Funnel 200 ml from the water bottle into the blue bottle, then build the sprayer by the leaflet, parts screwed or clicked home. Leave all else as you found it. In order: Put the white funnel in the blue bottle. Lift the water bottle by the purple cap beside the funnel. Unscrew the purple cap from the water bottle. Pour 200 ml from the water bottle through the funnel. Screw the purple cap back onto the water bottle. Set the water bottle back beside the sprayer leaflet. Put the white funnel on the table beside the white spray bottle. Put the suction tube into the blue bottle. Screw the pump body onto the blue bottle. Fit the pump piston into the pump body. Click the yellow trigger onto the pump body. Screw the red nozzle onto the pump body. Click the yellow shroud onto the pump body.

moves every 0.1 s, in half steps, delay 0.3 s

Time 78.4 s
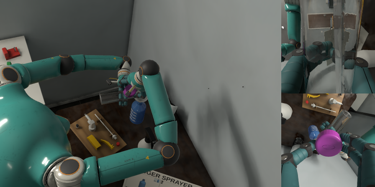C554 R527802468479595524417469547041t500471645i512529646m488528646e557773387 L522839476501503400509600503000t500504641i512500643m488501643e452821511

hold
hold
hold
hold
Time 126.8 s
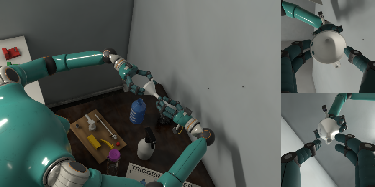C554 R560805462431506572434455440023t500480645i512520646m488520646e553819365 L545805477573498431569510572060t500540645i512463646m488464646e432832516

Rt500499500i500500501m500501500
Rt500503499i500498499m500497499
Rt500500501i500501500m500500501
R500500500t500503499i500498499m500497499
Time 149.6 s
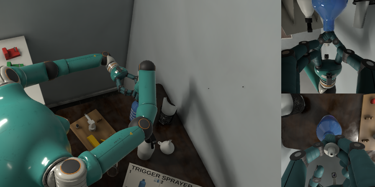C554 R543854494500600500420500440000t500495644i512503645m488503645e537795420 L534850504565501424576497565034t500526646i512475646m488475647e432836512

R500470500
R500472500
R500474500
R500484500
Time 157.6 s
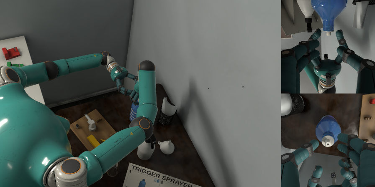C554 R542848494500600500420500440037t500473645i512526647m488527646e539791418 L534850505565501424576497565035t500527646i512475647m488475647e432836512

R415436462498486500500t500499500i500501500m500502500 L499498502502498501500t500504500i500496500m500497500
R413438461499484502500t500499500i500501500e507464494 L498504500501498504500t500510500i500490500m500491500
R413440463499484502500t500499500e501450498 L498502500501500504500t500503500i500497500m500496500
R414454465498484500500t500499500i500501500e497448503 L498504500503500503500t500510500i500490500m500490500
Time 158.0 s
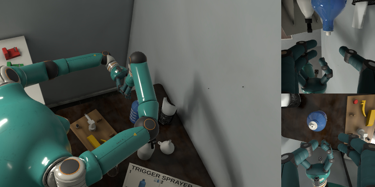C554 R527832488501600501426501432039t500471645i512528647m488527647e543785415 L534850505565502424576497565048t500533646i512468647m488468647e432836513

R417470468498484500500t500498500i500502500m500501500e491456506 L497506503t500503500i500496500m500496500
R421494469499482502500e492482508 L497512503503500503500t500510500i500489500m500489500
R425512470499482502500m500502500e490500511 L499510504503500503500t500504500i500496500m500496500
R430542471499482502500 L497520503503500503500t500511500i500490500m500489500
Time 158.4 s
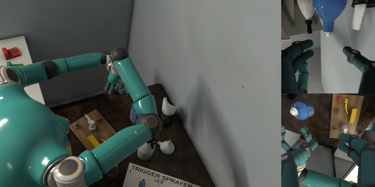C554 R508820480501600501435501424041t500470645i512529647m488529647e542774415 L533851505565505424576498565064t500541646i512460647m488460647e431836513

R434560474500480500500t500499500i500501500 L497520503505500503500t500504500i500496500m500496500
R439578477500478500500 L497524503505500505500t500511500i500489500m500489500
R446586482500478500500t500499500i500501500m500501500 L497526505503498505500t500503500i500496500m500496500
R458592489499476502500t500499500i500501500 L497530505503498505500t500510499i500490499m500490499
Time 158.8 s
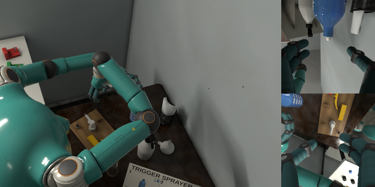C554 R492825474500600500446500416044t500469645i512530647m488530647e540778418 L532854506565508425576498565082t500550646i512451647m488451647e431836513

R474596494500474502500 L497534505505500505500t500503499i500497499m500497499
R496600501500474500500 L499536504506500507500t500509500i500492500m500492500
R514602509500474500500 L499538502506498507500t500501500i500498500m500499500
R528602516500472500500 L497542503506498507500t500505500i500494500m500495500
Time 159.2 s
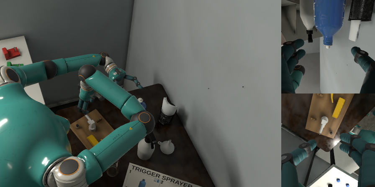C554 R481845471500600500462500407046t500468645i512531647m488531647e537790421 L532861507565513425575499566099t500558646i512443647m488443647e431836513

R533596519500472500500 L495542503506500507500
R523560511502482500500 L498524500i500497500m500496500
R509520502
hold
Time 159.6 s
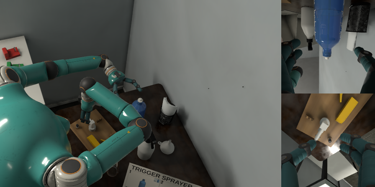C554 R485867473500600499482499402047t500468645i512531647m488531647e536801419 L531870508565520427575500566109t500563646i512437647m488438647e433836512

hold
R500520502
R500540502t500501500i500499500m500499500e494516501
R500548500
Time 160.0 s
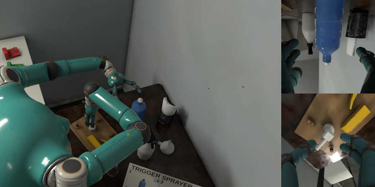C554 R487872474500600500488500401047t500468645i512531647m488531647e536802419 L531872508565521427575500566114t500566645i512435647m488435647e434836512

R500546502
R500546502t500504499i500497499m500497499
R500544500t500501500i500499500m500499500
R500528500500500502500
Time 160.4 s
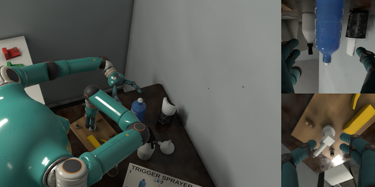C554 R487881474500600500487500401045t500468645i512531647m488531647e535807419 L531872508565521427575500566114t500566645i512435647m488435647e434836512

hold
hold
hold
R500520500500498498500
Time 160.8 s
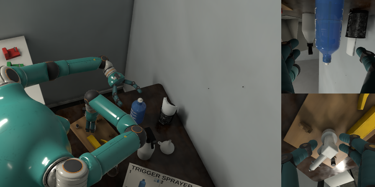C554 R487888474499600500487500401043t500470645i512530646m488530646e533811418 L531872508565521427575500566114t500566645i512435647m488435647e434836512

R500538500
R498528499
R500508500 L500500500
hold
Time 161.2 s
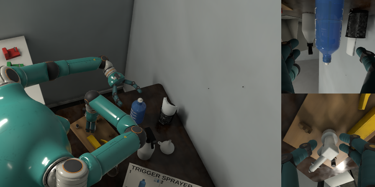C554 R487891474500600500488500401043t500469645i512530647m488530646e532813419 L531872508565521427575500566114t500566645i512435647m488435647e434836512

Rt500504500i500496500m500496500
Rt500505500i500495500m500495500
Rt500505500i500495500m500495500
Rt500505500i500495500m500495500
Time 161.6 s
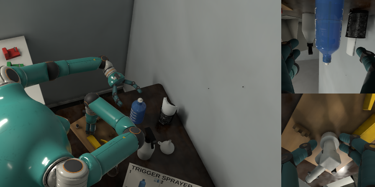C554 R487893474500600500488500401043t500470645i512529647m488530646e532813418 L531872508565521427575500566114t500566645i512435647m488435647e434836512

Rt500505500i500495500m500495500
Rt500505500i500495500m500495500
Rt500499500i500501500m500495500
Rt500507498i500495499m500496499
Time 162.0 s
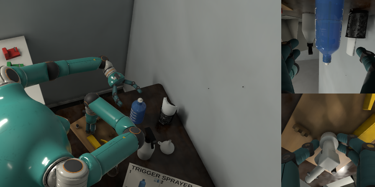C554 R487893474500600500488500401031t500476645i512524647m488523646e532813418 L531872508565521427575500566114t500566645i512435647m488435647e434836512

Rt500519492i500485495m500487495
Rt500529487i500478492m500481492
Rm500480492
R500494500i500478492m500479492
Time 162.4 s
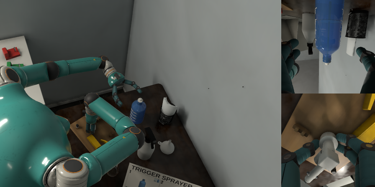C554 R487893474500600500488500401028t500477646i512523647m488521647e532813418 L531872508565521427575500566114t500566645i512435647m488435647e434836512

R500454498t500527487i500477491m500478491
R500412498t500528487
R500394500t500529485i500475490m500477490
R500392502m500476490
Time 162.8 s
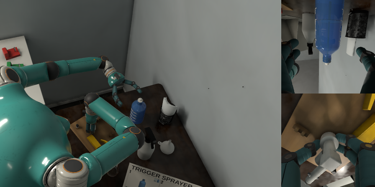C554 R487892474500600500488500401025t500479645i512522647m488521646e533811418 L531872508565521427575500566114t500566645i512435647m488435647e434836512

R502392501
R504394501t500529486e511434504 L502502500
R514400505498502500500
R527410512498504500500 L504500499
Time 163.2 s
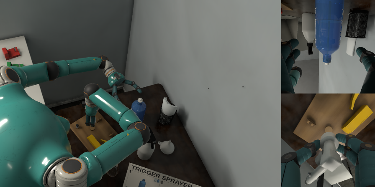C554 R487868474500600500488500401025t500479644i512522646m488521646e537799419 L531872508565521427575500566114t500566645i512435647m488435647e434836512

R548432520500506500500 L504504499
R570446527500508500500 L506504499
R585462531500510500500 L508504498
R595472537500510500500 L509500496
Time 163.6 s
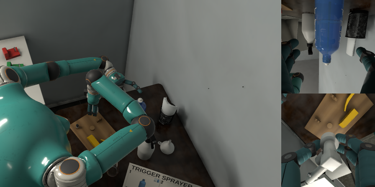C554 R491848476500600500486500401025t500479644i512522646m488521646e540787418 L531872508565521427575500566114t500566645i512435647m488435647e435835511

R601482538500510500500 L509496494500498500500
R602490540500512500500 L507494494
R599500539500512498500 L503498495
R599506537501512498500e492494510 L503504493
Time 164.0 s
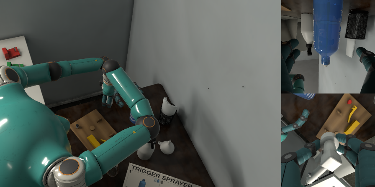C554 R511840483500600500479500402025t500479644i512522646m488521646e543783415 L533872507565521427575500566114t500566645i512435647m488435647e437835510

R599518537501514498500e488500517 L502518491
R590526534501516498500e481510523 L502526489
R554522520 L501520494
hold
